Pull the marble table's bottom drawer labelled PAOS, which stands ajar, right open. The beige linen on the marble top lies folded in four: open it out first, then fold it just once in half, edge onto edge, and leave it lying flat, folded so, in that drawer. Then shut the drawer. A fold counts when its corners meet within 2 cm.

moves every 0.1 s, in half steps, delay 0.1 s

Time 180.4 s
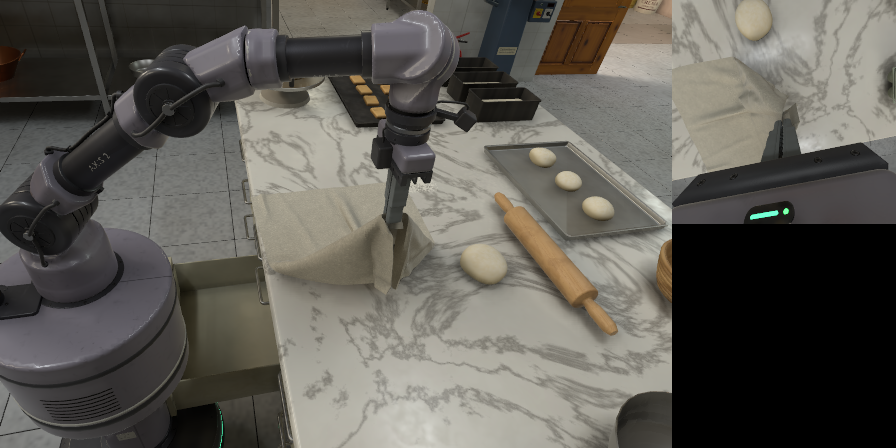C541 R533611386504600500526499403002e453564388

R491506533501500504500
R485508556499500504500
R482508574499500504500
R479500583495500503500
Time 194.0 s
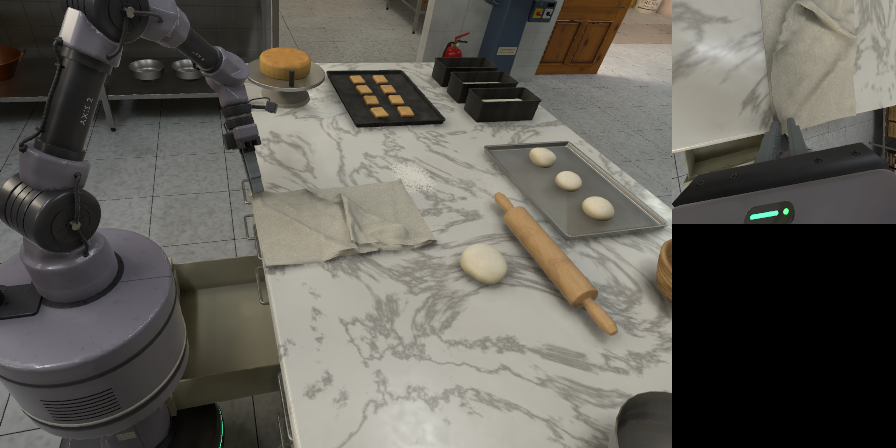C541 R467656455529585455536447423014e415551430

R492474514500500500505
R496452513502500501500
R504432509505502504515
R522428487512506508500
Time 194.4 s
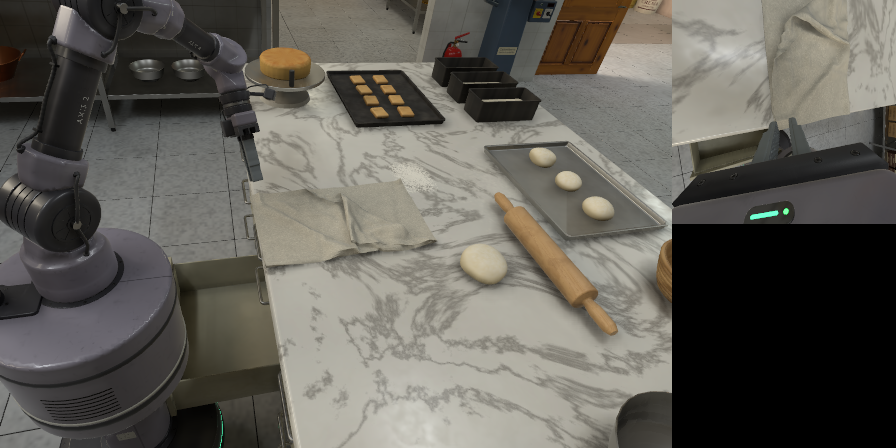C541 R466648458529585457537448423029e413550429

R543432466518508509514
R552432454520508510500
R550434454518508509515
R550434456518510509500
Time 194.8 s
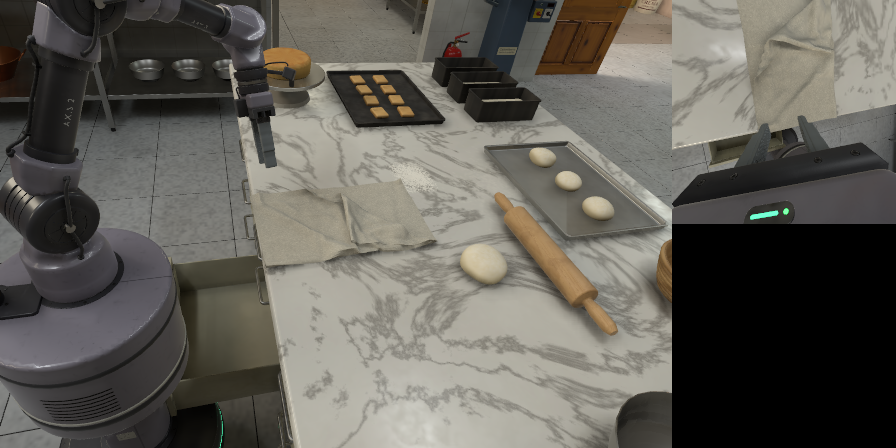C541 R473634452521592466536461415048e412544417

R552434454518510509514
R552434454518508509500
R552434456518508509514
R554434457518508509500
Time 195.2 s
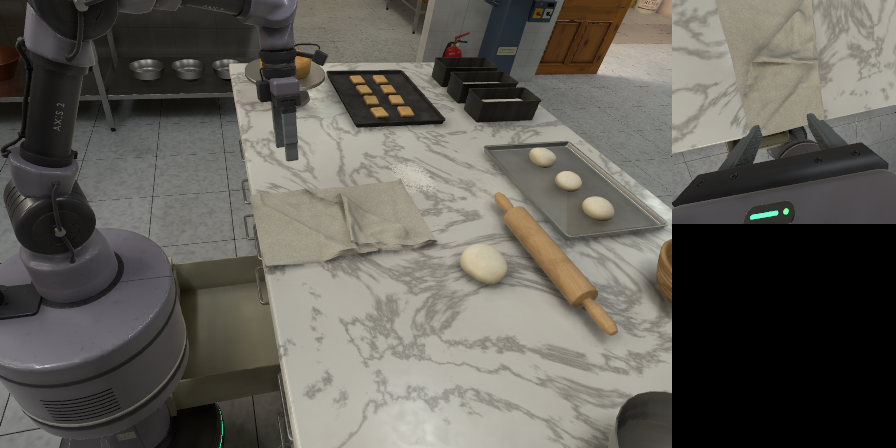C541 R484619443512597480532477408077e414542408

R554434455518508509513
R552436456516508509500
R547442459514508508505
R535456470512506508500
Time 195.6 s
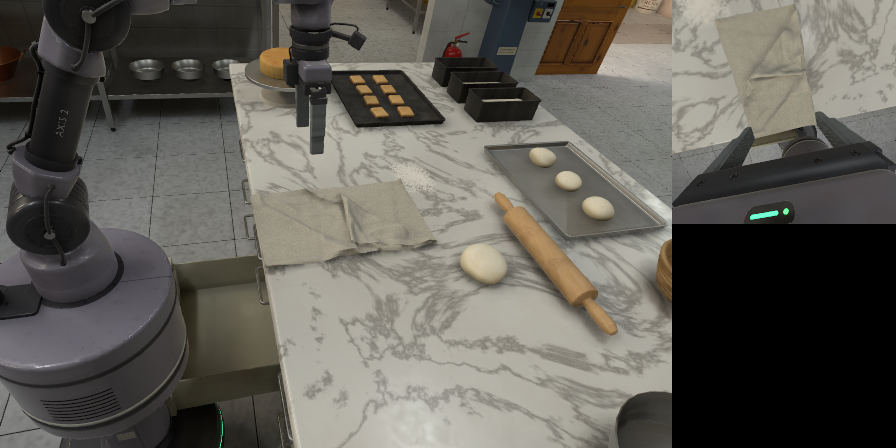C541 R497603432503600495528495404110e421544404

R524474482507504504500
R511488491
R502498499500500500500
hold
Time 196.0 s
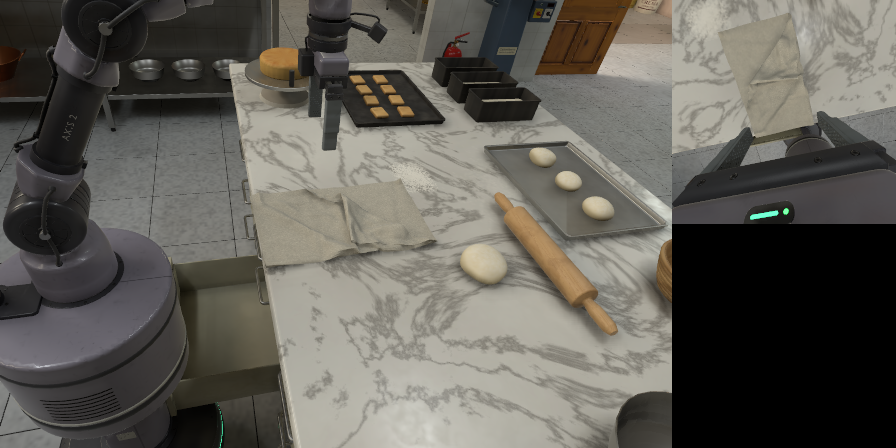C541 R501597428501600501525500403110e428546402

hold
hold
R504510499498510499496
R509522496499522498484
R518538495497540495500
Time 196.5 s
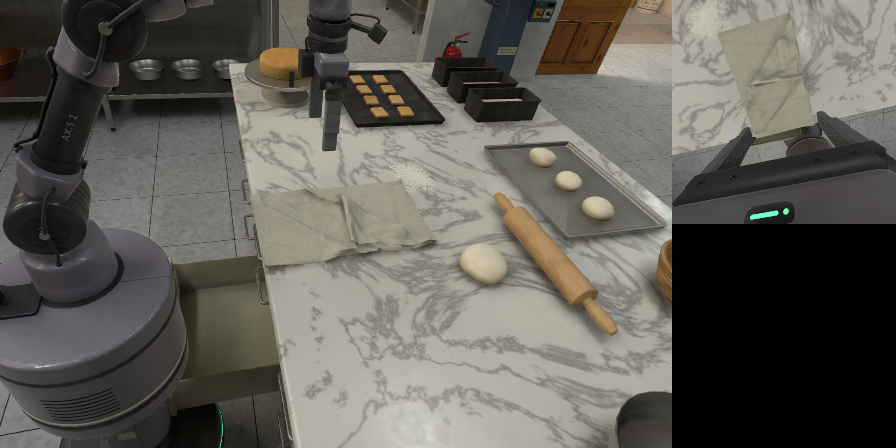C541 R502598428501600500523500403110e428546402

R525554492496558493468
R533570493496572491500
R538580490497582489484
R539582488495586488500
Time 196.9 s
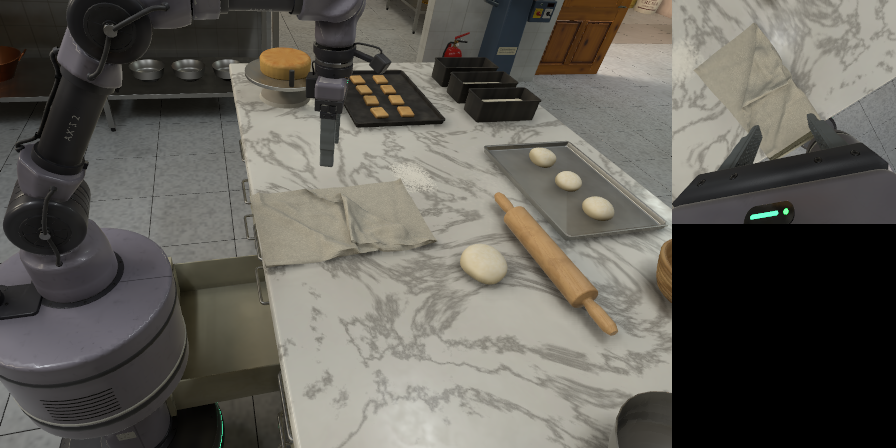C541 R507610427504600496482497402078e429547403

R539582488495588488484
R538584490495588488500
R536586489493586488489
R534584489493582488500
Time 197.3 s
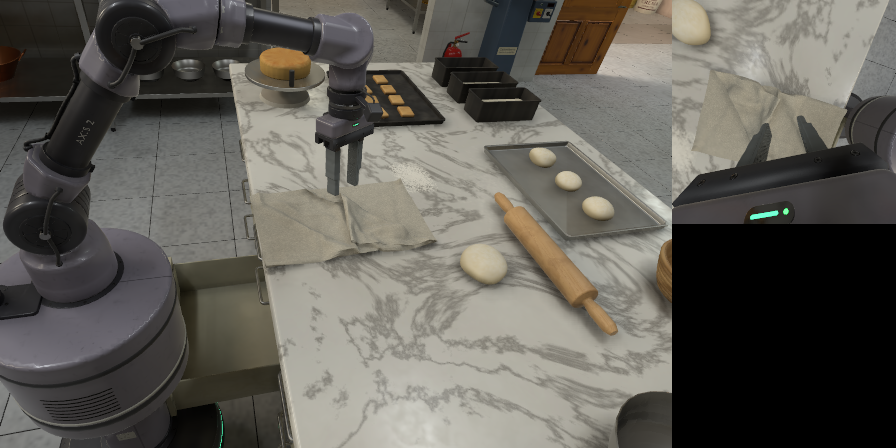C541 R515628424506599488425497434045e436552406

R532584490495574488500
R521584493498548491500
R509580498499520496500
R502558501501506498500
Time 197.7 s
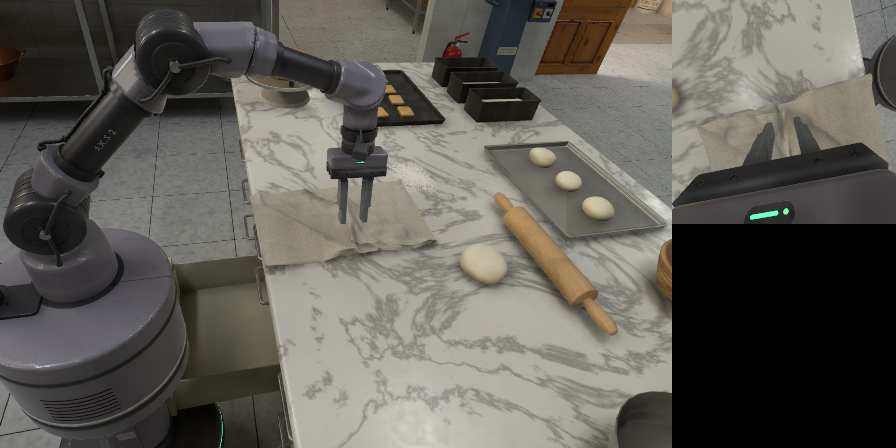C541 R521644422505598481402500478034e446560409

R502536501
R500518500501500498500
hold
hold
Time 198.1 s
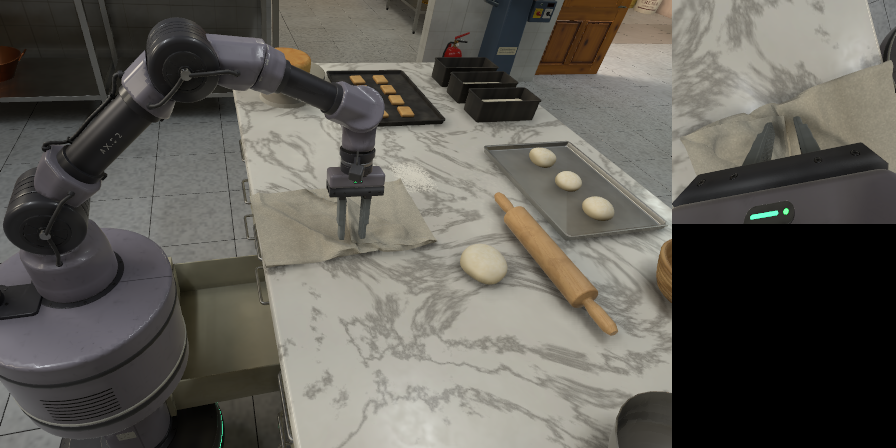C541 R522656422505598481401502483034e448562410

hold
R500502500
R500506500500500500489
hold
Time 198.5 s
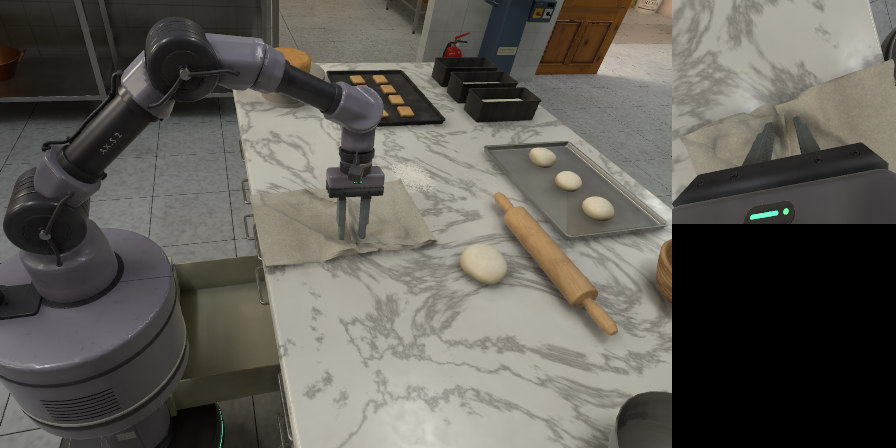C541 R522656422505598481401502483034e448562410

hold
hold
hold
hold
R500500500500500500488
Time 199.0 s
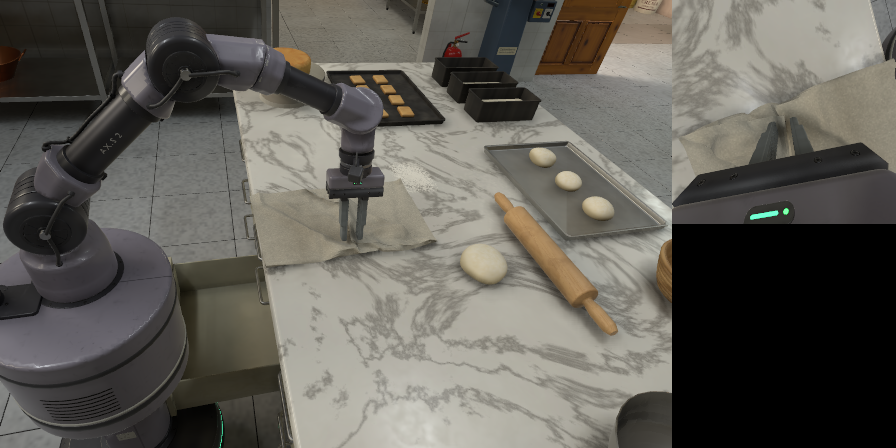C541 R522656422505598481401502483023e448562410

hold
R500500500500500500494
R500500500500500500494
hold
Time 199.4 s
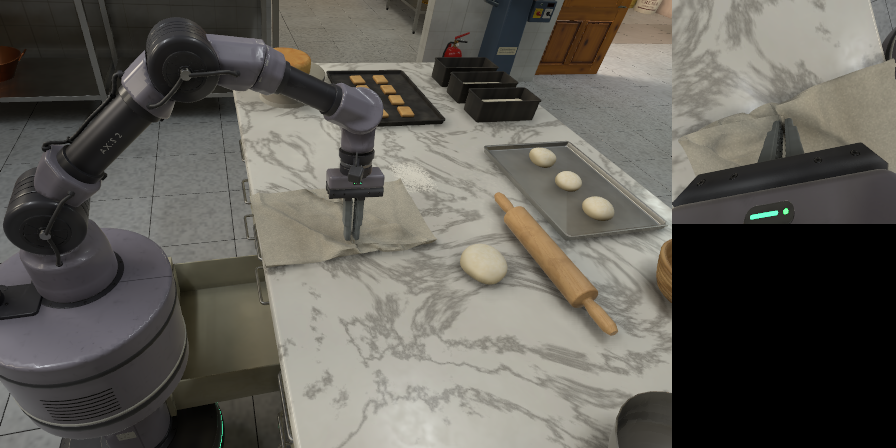C541 R522656422505598481401502483007e448562410

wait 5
R500498500500498500500
R503486503499490502500
R506468508497482503500
R511446513496468505500
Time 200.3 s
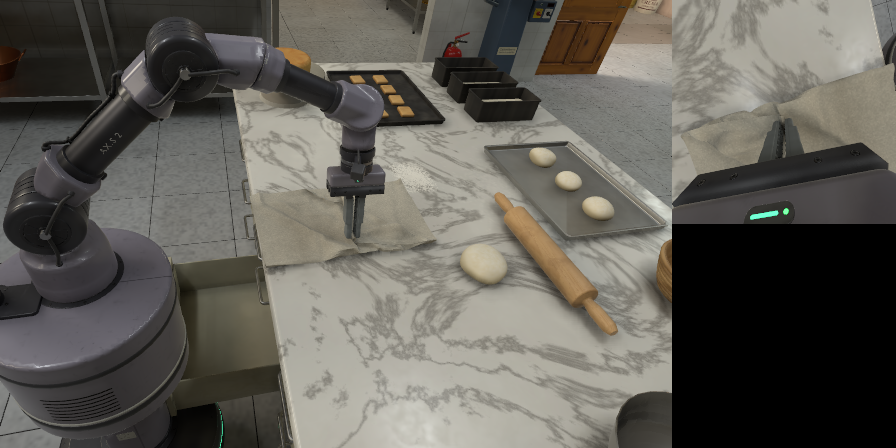C541 R522654423505598481402501478007e448562410

R516430519494454507500
R521428529494450507500
R528432541494448507500
R536442551493446502500
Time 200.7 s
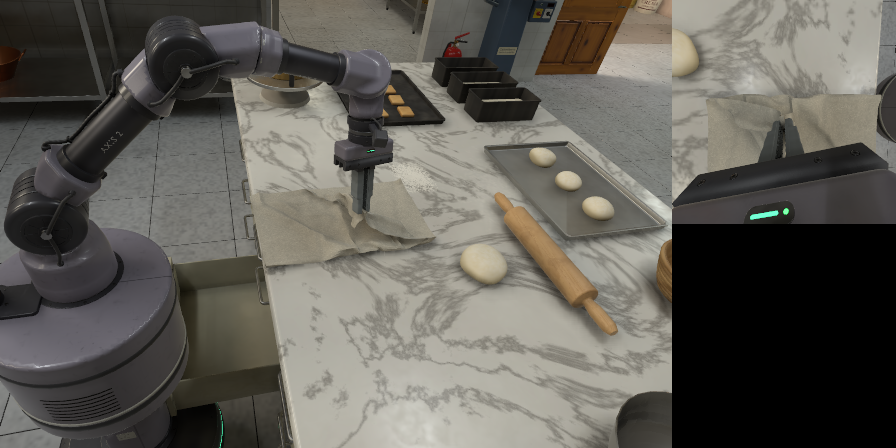C541 R526639428508598480415496447007e447562412

R539452561494448498500
R543466568494448490500
R548482574496446484500
R547498577497444482500
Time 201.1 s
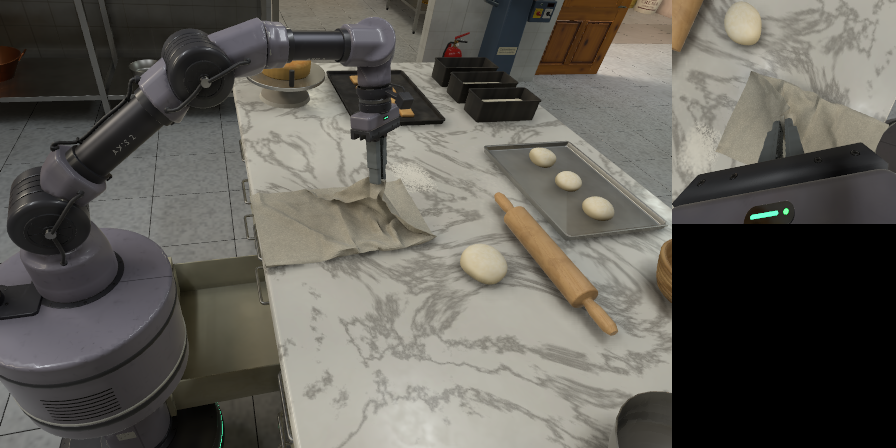C541 R535630442519596480443495418007e450568418

R548512580495446480500
R548526575493448481500
R545536571490448483500
R539546561490452485500
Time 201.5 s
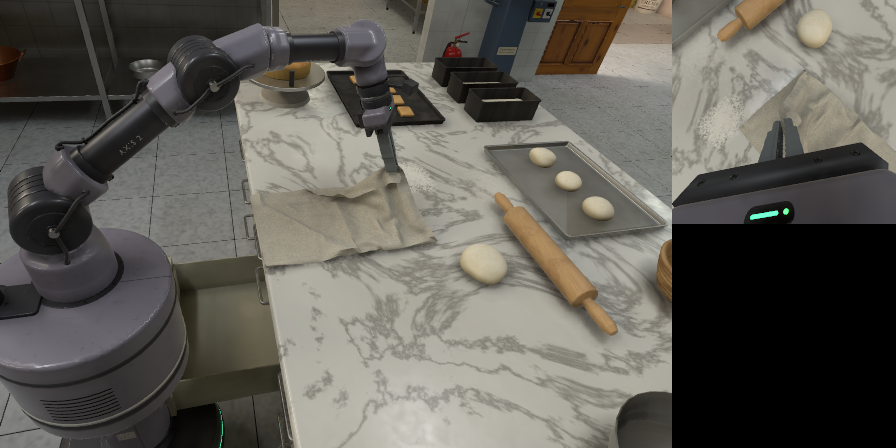C541 R543632456535593486474495404007e451573425

R534550551487454488500
R528552543486456490500
R523552536486460492500
R518542524487468494500
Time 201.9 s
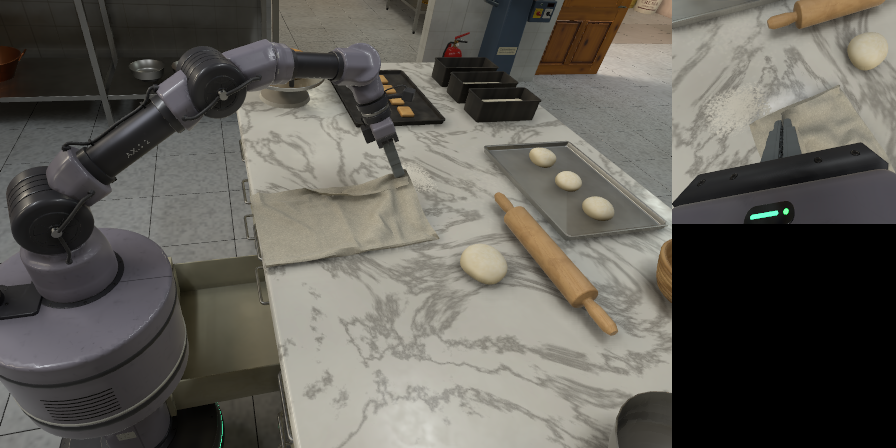C541 R551645468547588491511484402003e452579430

R514530516491478495500
R507516510497488497500
hold
R500500500
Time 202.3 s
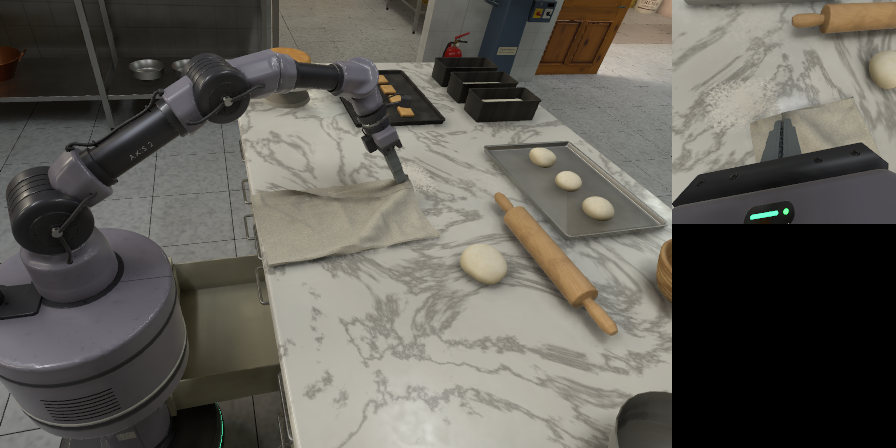C541 R553650471550586493524478406003e454582432

hold
hold
R499512504500502500500
R500522506502504501500
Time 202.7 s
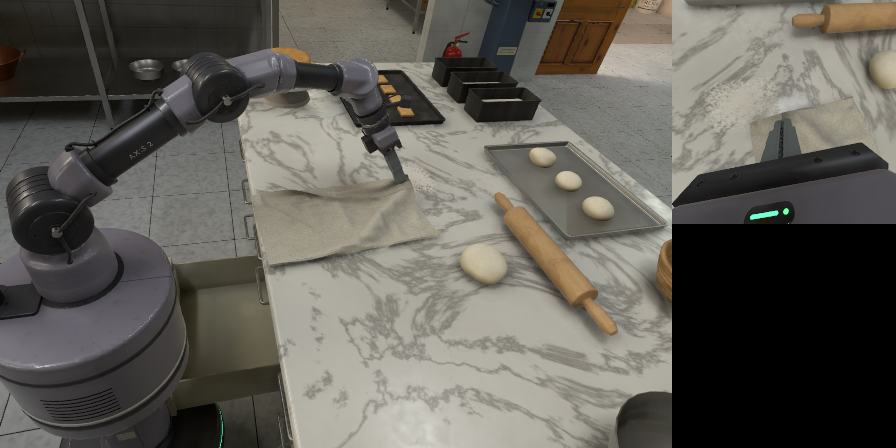C541 R553650471550586493524478405003e453582432

R500526508504506501500
R498524508504506501517
R498514506
hold
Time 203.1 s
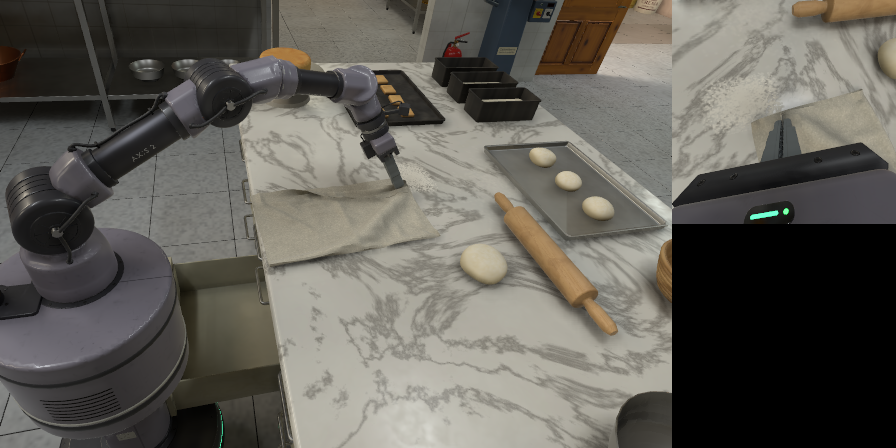C541 R553655473549587493520480404003e454585433

hold
hold
hold
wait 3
R499486504
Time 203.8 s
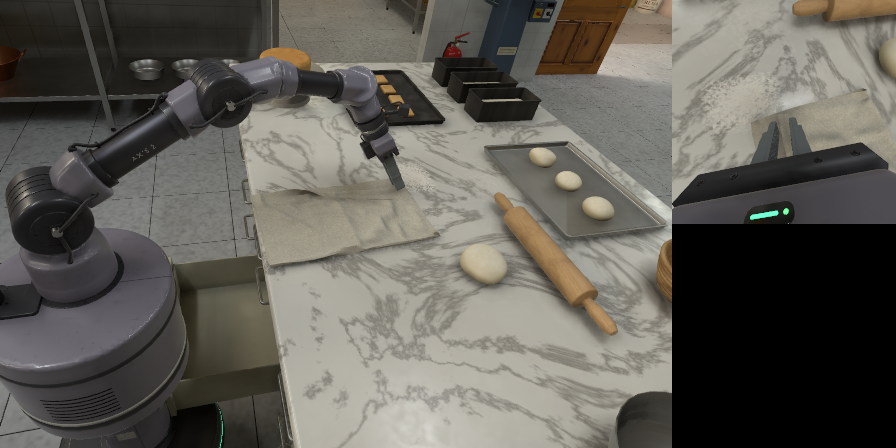C541 R553655473549587493520481404020e454585433

R496470507
R489454509
R482446505501500502513
R464444488502500509500
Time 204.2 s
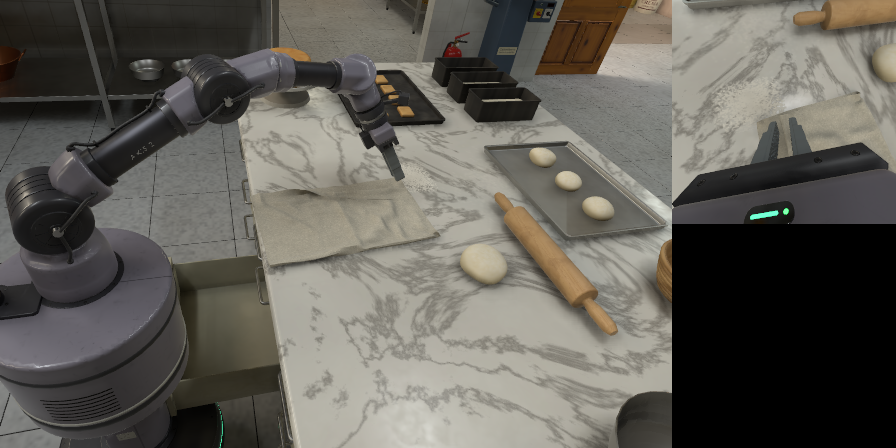C541 R551648475549587493521481404020e453583433

R448444471502500515528
R435444457502502521500
R427446449502502523517
R424446446502500523500
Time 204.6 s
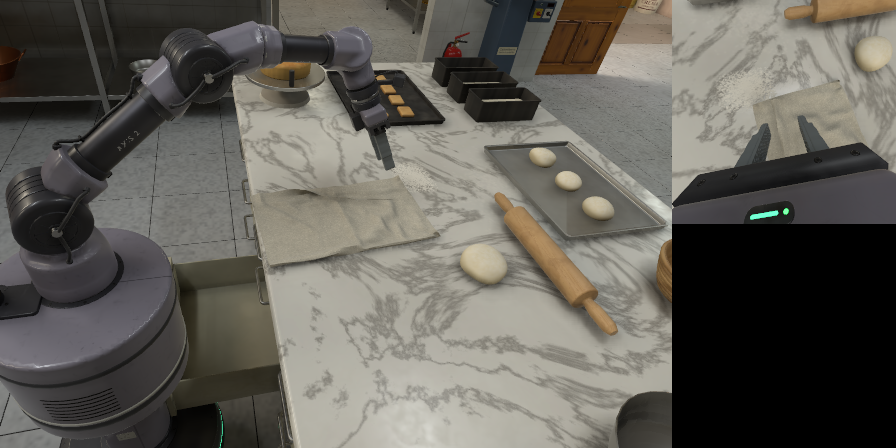C541 R540636468540592495522485404058e448571428

R424446446503500526515
R424446446503500526500
R424446446501502525514
R424446446501502525500
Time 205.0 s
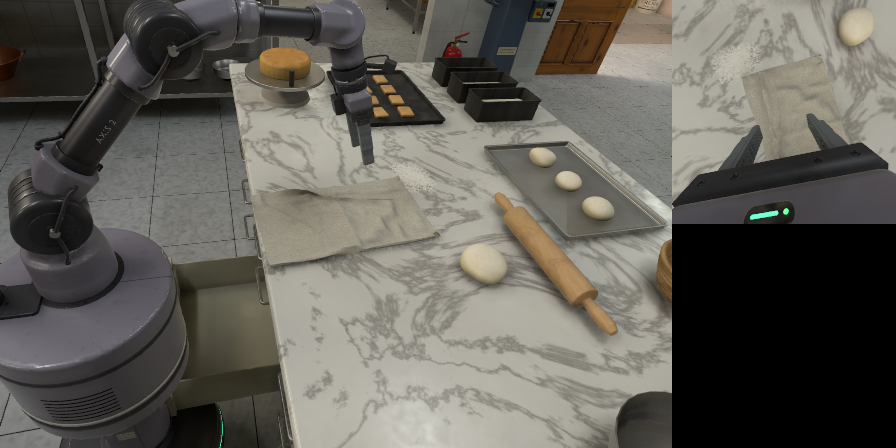C541 R523624456525597498525492403087e439558418

R426448446501500527514
R426448446501500527500
R431450450502500523505
R446462462501500519500
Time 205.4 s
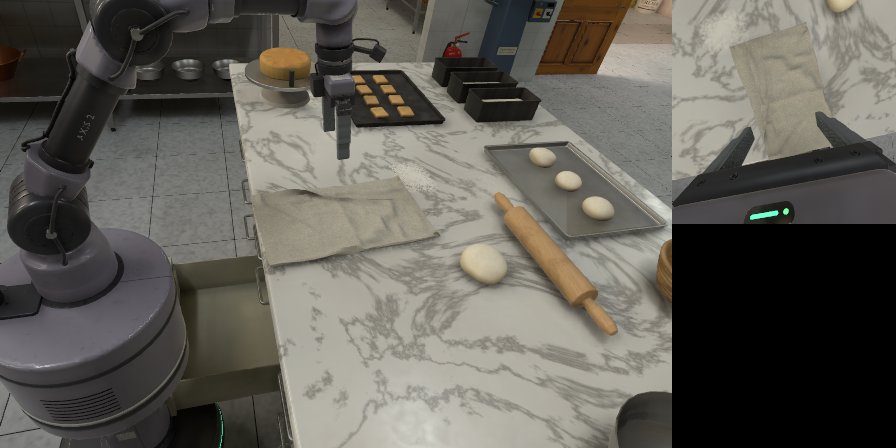C541 R507612445508600500526498403110e432550410

R465476476500502515500
R484490489
hold
hold
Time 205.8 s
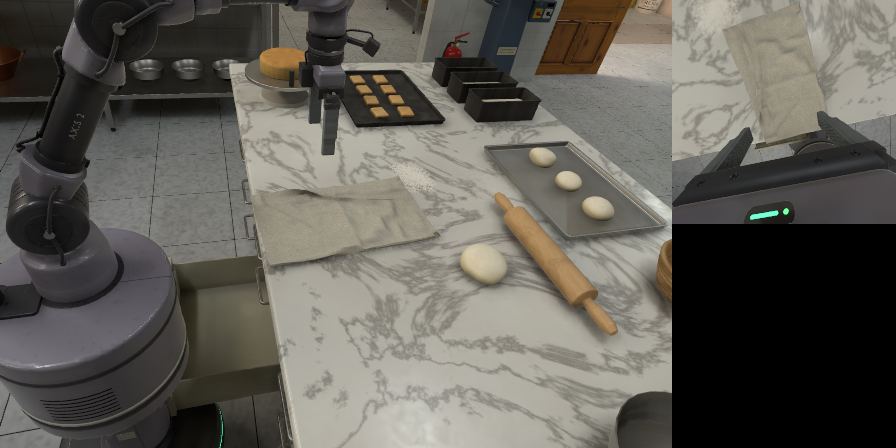C541 R501607440501600501525500403110e428547407

hold
hold
R510508503500500500495
R523520508501500496481
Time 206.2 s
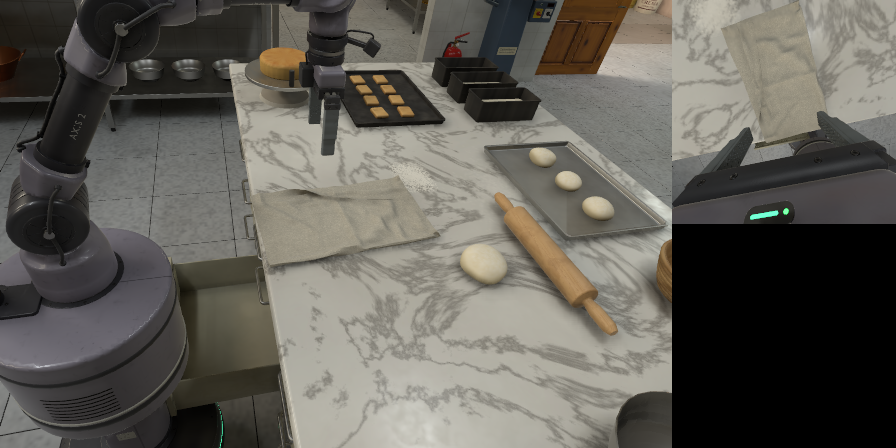C541 R501607440501600500525500403110e429548407

R543538518504500493500
R557552526505500491465
R568560531505500489500
R572562532506500487483
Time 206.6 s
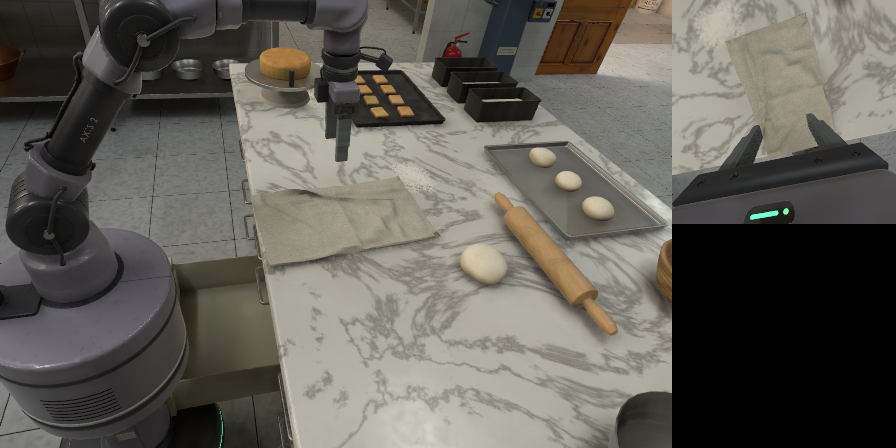C541 R511616445505600502525501403075e434552409

R572560532506500485500
R574562531506500485485
R574562533506500485500
R574562533506500485485
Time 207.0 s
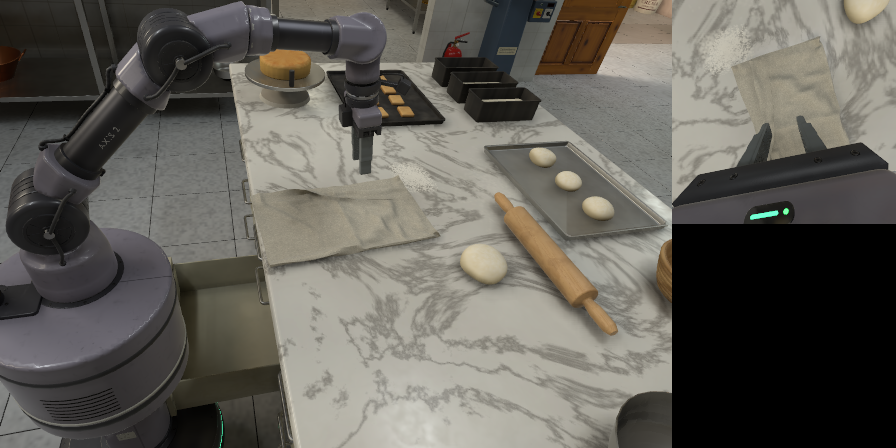C541 R525628451512599505525502403044e444560414

R572562532506500485500
R572562532507500483485
R571564530506500485500
R565564528506500487500
